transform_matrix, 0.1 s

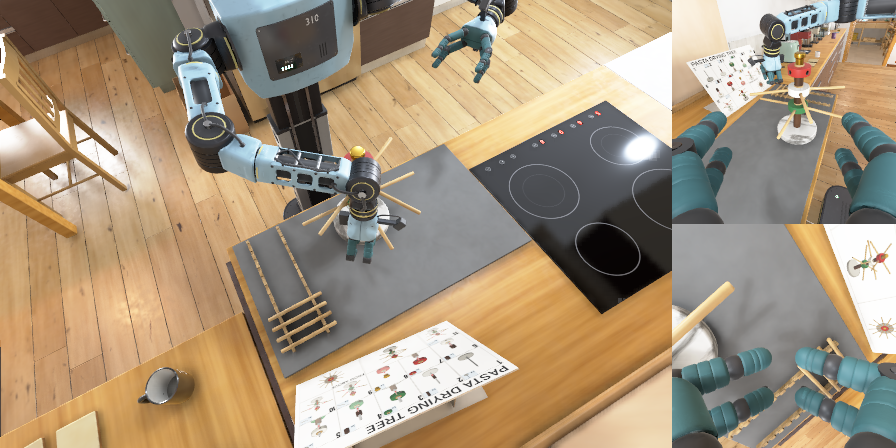R 587 -86 181, 21 -15 -97, 75 -60 26, 16, tips 19 -16 109, 19 16 109, -19 17 109, -19 -16 109. L 320 332 347, 41 -87 -27, -91 -42 -4, 100, tips 19 58 131, 19 -58 131, -19 -58 131, -19 58 131. Base. Camera 886 -229 939, -46 14 -88, 44 89 -9
right matrix: 0.621 0.754 0.213 0.587 0.784 -0.603 -0.148 -0.086 0.017 0.259 -0.966 0.181; gripper: 0.016; thumb: 0.019 -0.016 0.109; index: 0.019 0.016 0.109; middle: -0.019 0.017 0.109; ring: -0.019 -0.016 0.109
left matrix: 0.079 -0.907 0.413 0.320 -0.256 -0.419 -0.871 0.332 0.963 -0.037 -0.266 0.347; gripper: 0.100; thumb: 0.019 0.058 0.131; index: 0.019 -0.058 0.131; middle: -0.019 -0.058 0.131; ring: -0.019 0.058 0.131
base: 0.000 0.000 0.000

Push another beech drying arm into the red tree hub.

right matrix: 0.467 0.847 0.253 0.609 0.884 -0.454 -0.113 -0.151 0.019 0.277 -0.961 0.139; thumb: 0.019 -0.016 0.110; middle: -0.019 0.016 0.109; ring: -0.019 -0.017 0.109
